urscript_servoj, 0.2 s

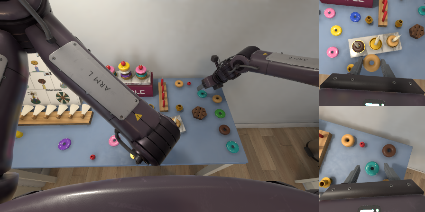R joints 95 50 -119 85 -41 -1 -75, 621 -272 65, 39 16 -91, 38 -93 0, 70. L joints 114 -2 -115 133 -71 -18 41, 322 10 120, 42 -2 -91, -3 -100 1, 51. Torso joints 748. Base. Head -2 56. Camera 127 -5 627, 55 -2 -83, -4 -100 0
servoj([1.6652, 0.8698, -2.0688, 1.4865, -0.7238, -0.0124, -1.3158]) # right
rq_move(93) # right
servoj([1.9975, -0.0399, -2.0061, 2.3222, -1.2386, -0.3178, 0.7144]) # left
rq_move(136) # left
set_torso([0.748])
set_base([0.000, 0.000, 0.0000])
set_head([-0.0363, 0.9786])

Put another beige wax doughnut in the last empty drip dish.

servoj([1.6640, 0.8677, -2.0691, 1.4850, -0.7234, -0.0128, -1.3155]) # right
servoj([2.1044, -0.0491, -1.9768, 2.2635, -1.2228, -0.1559, 0.7864]) # left
rq_move(144) # left
set_base([0.000, 0.000, 0.0001])
